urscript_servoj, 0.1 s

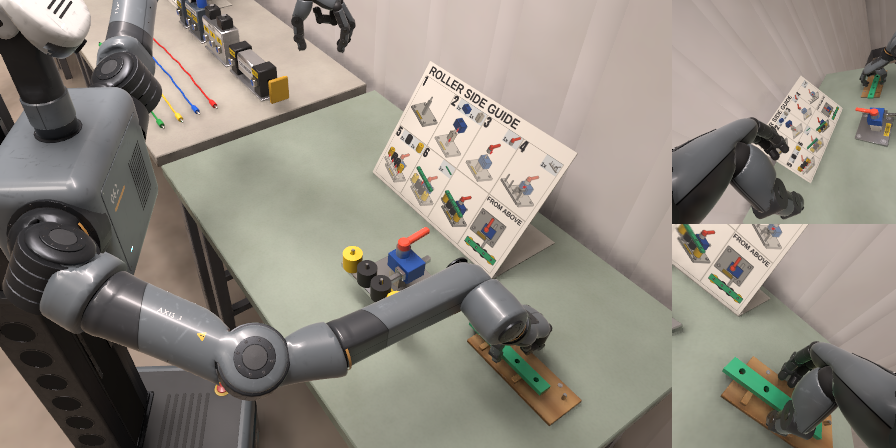R joints 61 33 -47 55 66 -54 -6, 773 -170 41, 0 0 -100, 86 52 0, 44, tips 17 17 124, 26 77 125, 6 77 125, -13 40 67. L joints 107 115 -70 133 103 -80 45, 453 300 391, 0 -1 -100, -100 0 0, 58, tips 16 -9 123, 27 -84 125, 6 -84 124, -13 -40 66. Torso joints 606. Base. Camera 444 -720 892, 2 72 -70, 100 -4 0
servoj([1.0719, 0.5803, -0.8188, 0.9657, 1.1603, -0.9495, -0.0966]) # right
rq_move(138) # right
set_thumb([0.017, 0.017, 0.124]) # right
set_index([0.026, 0.077, 0.125]) # right
set_middle([0.006, 0.077, 0.125]) # right
set_ring([-0.013, 0.040, 0.067]) # right
servoj([1.8757, 2.0124, -1.2221, 2.3234, 1.8009, -1.3877, 0.7823]) # left
rq_move(102) # left
set_thumb([0.016, -0.009, 0.123]) # left
set_index([0.027, -0.084, 0.125]) # left
set_middle([0.006, -0.084, 0.124]) # left
set_ring([-0.013, -0.040, 0.066]) # left
set_torso([0.606])
set_base([0.000, 0.000, 0.0000])

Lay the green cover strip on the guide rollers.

servoj([1.0636, 0.5708, -0.8168, 0.9499, 1.1649, -0.9324, -0.1088]) # right
rq_move(172) # right
set_thumb([0.017, 0.025, 0.124]) # right
set_index([0.025, 0.068, 0.125]) # right
set_middle([0.006, 0.069, 0.125]) # right
rq_move(103) # left
set_thumb([0.016, -0.010, 0.123]) # left
set_index([0.027, -0.083, 0.125]) # left
set_middle([0.006, -0.083, 0.124]) # left
set_base([0.000, 0.000, 0.0003])
